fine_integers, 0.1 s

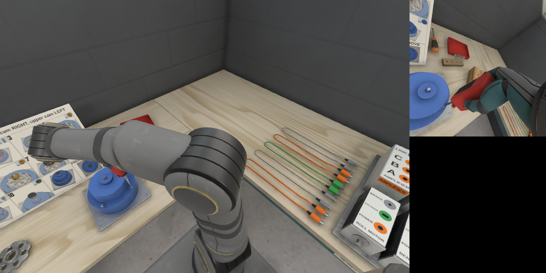R 433 84 230, -1 0 -100, 56 -83 0, 36, tips 16 15 104, 20 63 105, 6 63 105. Base. Camera 0 105 669, 52 -47 -71, -67 -75 0
43287,8370,23026,-30024,-9211,79,3561,1567,1475,10437,1958,6331,10510,603,6260,10477,0,0,0

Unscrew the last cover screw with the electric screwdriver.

43252,8340,22336,-30024,-9202,77,2089,1830,5084,9133,1863,4462,10003,508,4566,9876,2,-21,1
